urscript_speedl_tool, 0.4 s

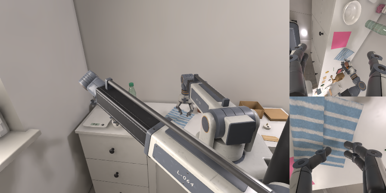R 236 626 954, 0 100 1, 93 1 -37, 26, tips 0 -22 145, 12 21 146, -12 21 146. L -154 439 728, 29 83 47, -8 -47 88, 126, tips 0 75 145, 12 -74 147, -12 -74 147. Camera 1478, -2 46 89, 100 5 0

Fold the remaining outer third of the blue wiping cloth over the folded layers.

speedl(in_tool([0.001, 0.026, 0.017, 0.00, 0.00, 0.48]), a=5) # right
rq_move(201) # right
set_thumb([0.000, 0.000, 0.000]) # right
set_index([0.000, 0.000, 0.000]) # right
set_middle([0.000, 0.000, 0.000]) # right
speedl(in_tool([0.000, 0.000, 0.000, 0.00, 0.00, 0.00]), a=5) # left
rq_move(0) # left
set_thumb([0.000, 0.000, 0.000]) # left
set_index([0.000, 0.000, 0.000]) # left
set_middle([0.000, 0.000, 0.000]) # left
